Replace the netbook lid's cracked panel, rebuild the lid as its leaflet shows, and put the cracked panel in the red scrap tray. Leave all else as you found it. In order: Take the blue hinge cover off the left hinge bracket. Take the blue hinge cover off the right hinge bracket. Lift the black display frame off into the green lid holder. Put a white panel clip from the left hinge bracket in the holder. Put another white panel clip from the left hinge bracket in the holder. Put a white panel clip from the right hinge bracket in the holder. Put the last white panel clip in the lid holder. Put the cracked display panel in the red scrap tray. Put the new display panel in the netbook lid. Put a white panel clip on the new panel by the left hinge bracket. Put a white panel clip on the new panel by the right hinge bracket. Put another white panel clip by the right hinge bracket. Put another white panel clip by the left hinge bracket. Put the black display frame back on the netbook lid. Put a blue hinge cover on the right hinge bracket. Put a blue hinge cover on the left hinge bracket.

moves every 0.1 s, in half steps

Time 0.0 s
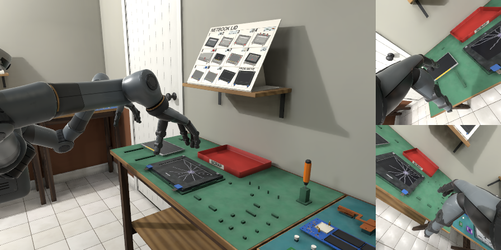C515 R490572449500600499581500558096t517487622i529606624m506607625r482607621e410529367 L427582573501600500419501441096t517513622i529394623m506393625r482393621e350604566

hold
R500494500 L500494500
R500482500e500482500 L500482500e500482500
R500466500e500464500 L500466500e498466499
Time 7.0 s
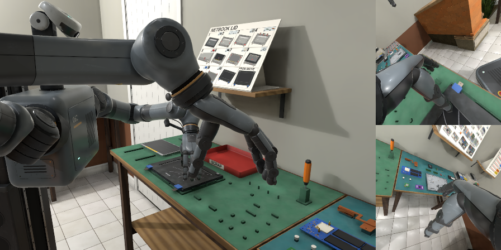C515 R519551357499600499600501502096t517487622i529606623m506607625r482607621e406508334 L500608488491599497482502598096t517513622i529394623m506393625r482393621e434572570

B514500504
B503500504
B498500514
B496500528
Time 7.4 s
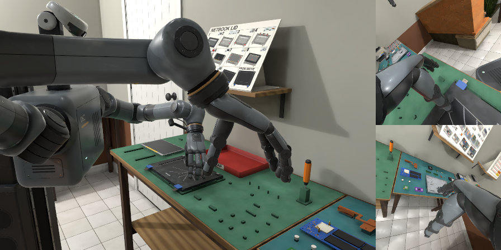C515 R523551359500600499600500504096t517487622i529606623m506607625r482607621e411508335 L502607490491600496480502598096t517513622i529394623m506393625r482393621e435572571

R502500504 L500500503500498500500 B495500543
B494500555
L499502504 B493500564
B492500569
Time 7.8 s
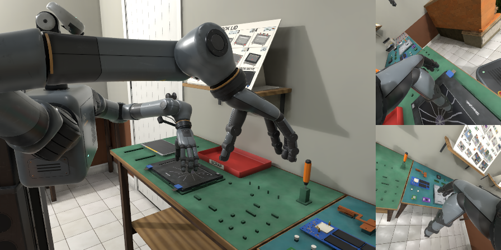C515 R533551380500600499598500519096t517487622i529606623m506607625r482607621e427508338 L492608506491600495464502593096t517513622i529394623m506393625r482393621e413572575

R497498500 B492500572
L498498499 B492499574
B492499573
B492500567
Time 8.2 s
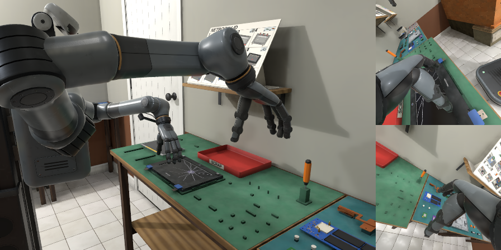C515 R542551412500600499592500540096t517487622i529606623m506607625r482607621e447508347 L474607525493600493445502583096t517513622i529394623m506393625r482393621e382572576

B493500559
B495500549
R500500497 B496500537
L503500500 B497500522
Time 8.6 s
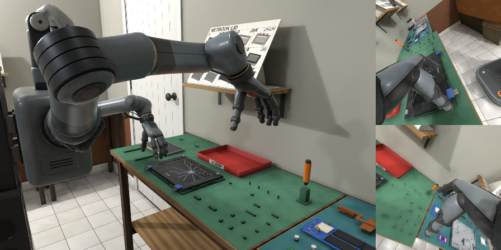C515 R543551435500600499584500554096t517487622i529606623m506607625r482607621e460508357 L458607536494600492432502574096t517513622i529394623m506393625r482393621e360572572

R502500497 B499500508
R501500496 L502500497
hold
hold
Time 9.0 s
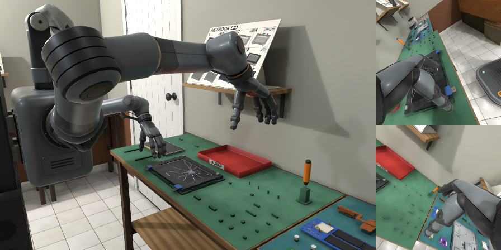C515 R543551437500600499583500555096t517487622i529606623m506607625r482607621e461508357 L457608537494600492431502573096t517513622i529394623m506393625r482393621e358572572

hold
hold
R500500500
R500506503500498500500
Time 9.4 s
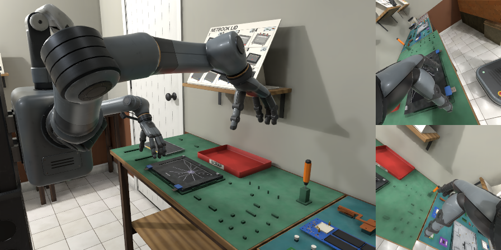C515 R543551436500600499583500555096t517487622i529606623m506607625r482607621e461508357 L457608537494600492432502573096t517513622i529394623m506393625r482393621e358572572

R501512508499496502500
R502520514496494502500
R504530518496492502500
R502538524495488504500
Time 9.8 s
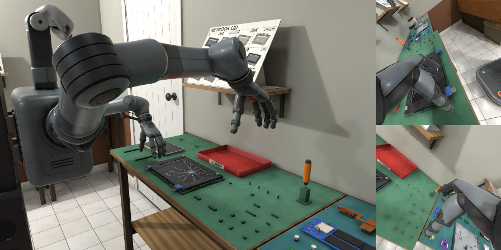C515 R544556439499600497581503559096t517487622i529606623m506607625r482607621e465511358 L457607537494600492432502573096t517513622i529394623m506393625r482393621e358572572

R502546531493486503500
R502552538493484503500
R498558543495482504500
R494564550496480502500
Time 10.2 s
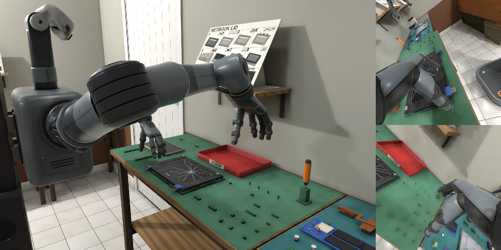C515 R544567447497600492573508568096t517487622i529606623m506607625r482607621e477521360 L457607537494600492431502573096t517513622i529394623m506393625r482393621e358572572

R490568555494478501500
R486570561496478502500
R481570568496478502500
R474570570497476500500e546586538
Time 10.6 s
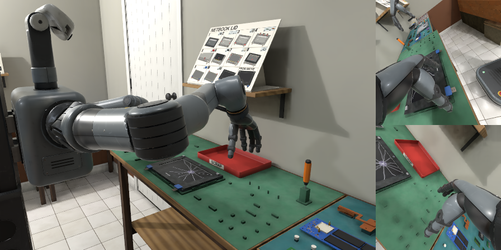C515 R541583460496599488560512579096t517487622i529606623m506607625r482607621e489538366 L457607537494600492431502573096t517513622i529394623m506393625r482393621e358572572

R468566575500476500500e538592542
R461564578503478500500e531598547
R456560579503480500500e523598554
R450554580504480498500e514598559
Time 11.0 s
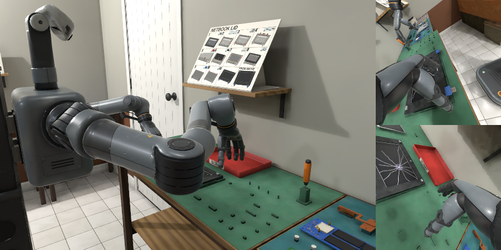C515 R533597477498599488546512588096t517487622i529606623m506607625r482607621e496559376 L457607537494600492431502573096t517513622i529394623m506393625r482393621e358572572

R446546579504482498500e504596562
R441540578506484499500e496592564
R441532576508486499500e486586564
R440524570508488499500e480580562
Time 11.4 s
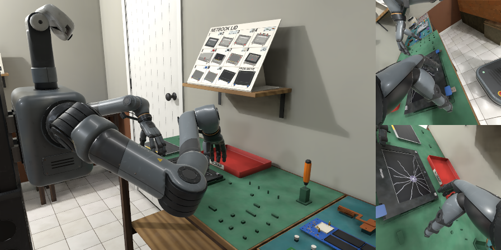C515 R520606495501600492534508594096t517487622i529606623m506607625r482607621e496579391 L457608537494600492431502573096t517513622i529394623m506393625r482393621e358572572

R442516564508490499500e474572560
R442510560508492499500e470564559
R447506553507494500500e469556554
R452502547507494500500e469548549
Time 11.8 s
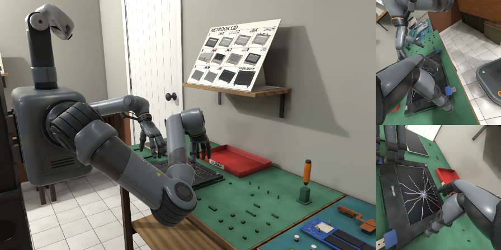C515 R508609509501600498528502596096t517487622i529606623m506607625r482607621e489593404 L457608537494600492431502573096t517513622i529394623m506393625r482393621e358572572

R456498540507494500500e468540544
R462496532506496499500e470532538
R470496525504498501500e475524531
R476496520504500501500e481518523
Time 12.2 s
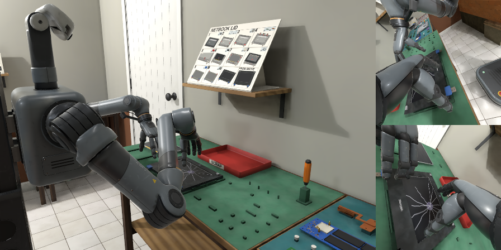C515 R499608516501600502525498597096t517487622i529606623m506607625r482607621e483601413 L457607537494600492431502573096t517513622i529394623m506393625r482393621e358572572

R485496514e486512517
R490498507e493506510
Re498502503
hold
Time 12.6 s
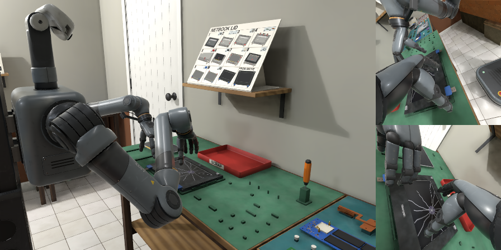C515 R497608518501600503526497597096t517487622i529606623m506607625r482607621e481603415 L457608537494600492431502573096t517513622i529394623m506393625r482393621e358572572

hold
Lm500501500
Lm500515500r501508501
Lm500547486r503537497
Li500501500m500556466r505563472
Lm500544454r504556453
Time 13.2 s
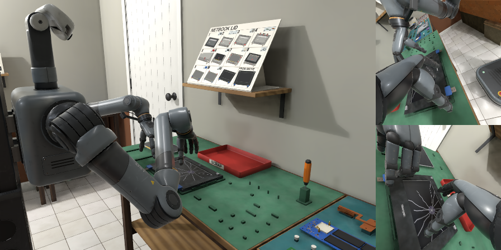C515 R497608518501600503526497597096t517487622i529606623m506607625r482607621e481602415 L457608537494600492431502573081t517513622i529394624m506436612r485430617e358572572

Lm500520463r502530451
hold
Lr500500489
Lr500500496
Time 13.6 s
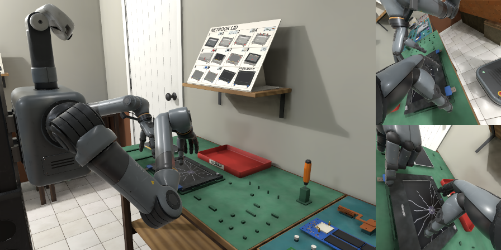C515 R497608518501600503526497597096t517487622i529606623m506607625r482607621e481602415 L457608537494600492431502573071t517513622i529395624m506456575r487460569e358572572

Rm500499500
Rm500485500r501492501
Rm500453486r503463497
Ri500499500m500444466r505437472
Rm500456454r504445451
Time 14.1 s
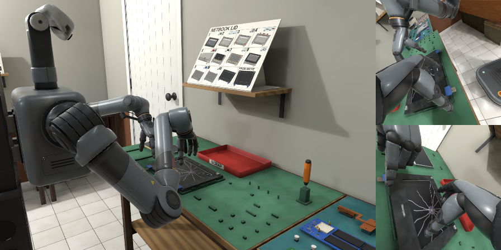C515 R497608518501600503526497597081t517487622i529606624m506564612r485570617e481602415 L457608537494600492431502573071t517513622i529395624m506456575r487460567e358572572

Rm500480463r502470454
Rr500493474
hold
Rr500500494
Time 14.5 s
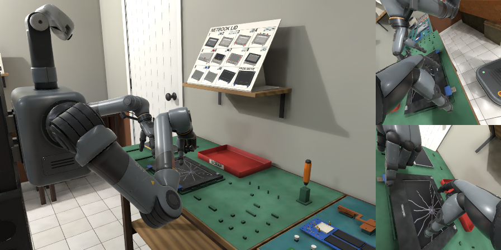C515 R497608518501600503526497597071t517487622i529605624m506544575r487539571e481602415 L457608537494600492431502573071t517513622i529395624m506456575r487460567e358572572

R500508500t500505502i499490502 L500506500t500495502i499510502
R501524498t500511502i499484500 L501520498t500489502i498516500
R501540498i499485498 L502532497i499515498
R500554497499498502500t500510500i499488492 L504542498501498498500t500490500i499512492
